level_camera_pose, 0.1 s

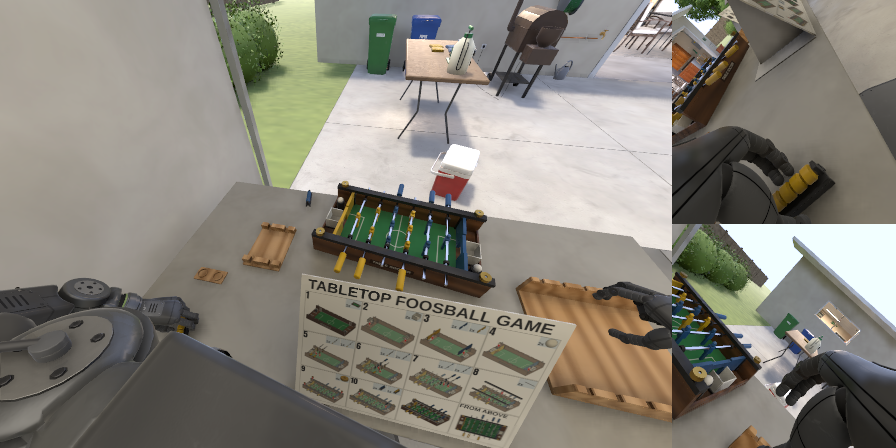R 473 391 140, 1 91 41, 2 -41 91, 46, tips 13 10 104, 20 68 105, 5 69 105, -8 34 55, -18 32 50. L -386 588 179, 0 100 0, -98 0 -21, 36, tips 13 -15 104, 20 -64 105, 5 -64 105, -8 -34 56, -18 -33 50. Base. Camera 609, 0 75 67, 100 0 0
R618598285501591541502459591046t500500500i500500500m500500500r500500500l500500500 L404647295500600500402500479036t500500500i500500500m500500500r500500500l500500500 B500500500

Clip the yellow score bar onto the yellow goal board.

Rm499500500 L404647295500600500402500479015t500489500i500512500m500512500
